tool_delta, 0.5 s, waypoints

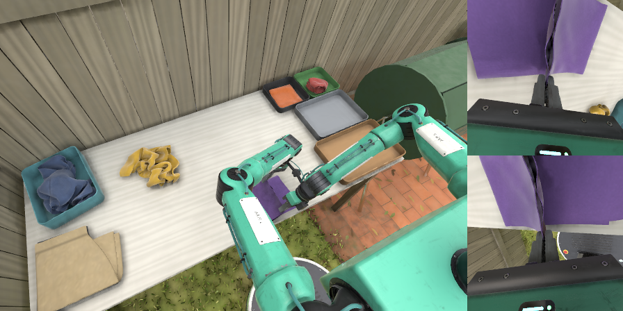R 223 990 363, -46 88 -15, 79 48 39, 3. L 156 988 497, -40 87 -27, -79 -48 -39, 3. Base. Camera 1067, 2 85 53, 100 -2 0

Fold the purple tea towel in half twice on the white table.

R504423441481501498499 L503574440519500502499 B500500500
